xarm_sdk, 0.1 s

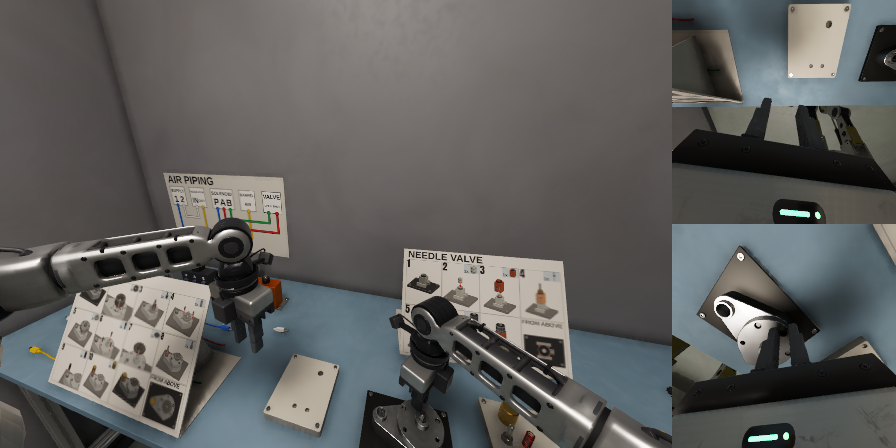R 484 53 70, 0 0 -100, 95 -31 0, 15. L 328 357 213, 0 0 -100, 0 -100 0, 35. Base. Camera 121 46 564, 82 47 -33, 49 -87 0
right.set_servo_cartesian([483.9, 52.7, 70.3, 179.9, 0.1, 71.7])
right.set_gripper_position(114)
left.set_servo_cartesian([328.2, 357.1, 212.9, 179.8, -0.1, 0.0])
left.set_gripper_position(273)
base.move(0.0, 0.0, 0.0)

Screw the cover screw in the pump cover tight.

right.set_servo_cartesian([483.9, 52.7, 70.3, 179.9, 0.1, 99.7])
left.set_servo_cartesian([328.2, 357.1, 212.8, 179.7, -0.1, 0.0])
left.set_gripper_position(269)
base.move(0.1, 0.0, 0.0)
